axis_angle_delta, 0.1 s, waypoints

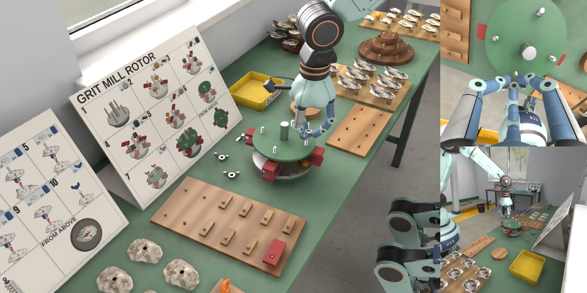R 386 225 875, 0 0 -100, -22 -98 0, 14, tips 0 -14 146, 13 7 146, -14 7 146. Base. Camera 200 930 1441, 39 -66 -65, -88 -47 -6

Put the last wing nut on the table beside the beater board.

position: -2.2 3.8 2.0; rotation: 0.00 0.00 1.00 20.3; gripper: 0.0; thumb: 0.0 0.2 -0.1; index: -0.5 -0.1 -0.1; middle: 0.3 -0.2 -0.2
base: 0.0 -0.1 0.0
